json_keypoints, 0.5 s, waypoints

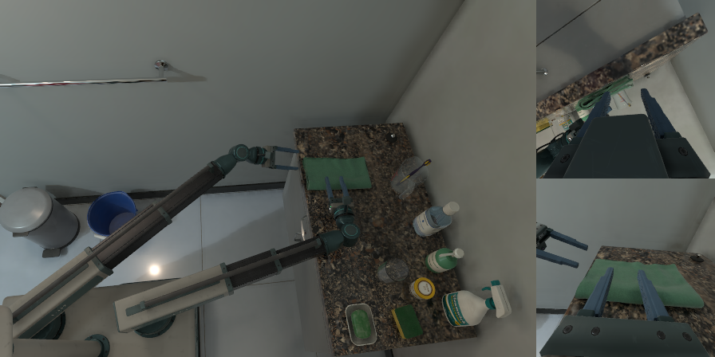R 446 -842 936, 97 -4 -22, -4 -100 0, 44. L 559 -712 908, 1 -94 -34, 92 -12 36, 56. Camera -75 -442 2075, 43 -12 -90, -12 -99 7
{"right": {"points": [329.3, -837.5, 962.7, 447.4, -810.1, 936.0, 445.0, -874.0, 936.1]}, "left": {"points": [558.2, -599.5, 948.9, 594.2, -716.9, 921.4, 523.8, -707.4, 894.0]}}

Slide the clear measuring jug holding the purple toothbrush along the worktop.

{"right": {"points": [328.7, -837.3, 963.5, 446.9, -809.9, 936.7, 444.4, -873.8, 936.9]}, "left": {"points": [560.2, -603.6, 948.2, 606.0, -718.0, 912.4, 515.5, -715.0, 903.0]}}
